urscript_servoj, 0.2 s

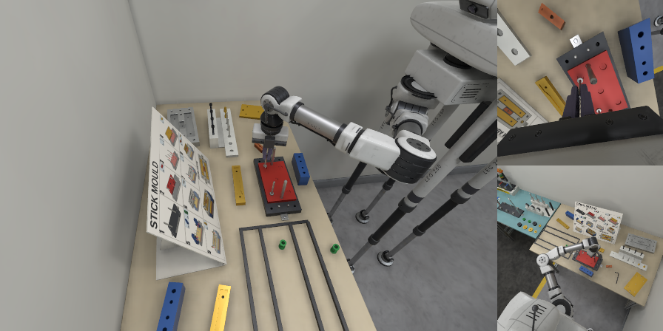R joints -56 102 86 105 77 91 56, 726 18 961, 0 0 -100, -96 27 0, 4. Torso joints 613. Base. Camera 924 589 1564, -15 -65 -74, -98 17 5
servoj([-0.9730, 1.7763, 1.4943, 1.8307, 1.3511, 1.5890, 0.9796])
rq_move(245)
set_torso([0.613])
set_base([0.000, 0.000, 0.0000])

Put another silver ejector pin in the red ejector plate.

servoj([-0.9772, 1.7678, 1.5046, 1.8394, 1.3622, 1.5796, 0.9771])
rq_move(254)
set_base([0.000, 0.000, -0.0002])
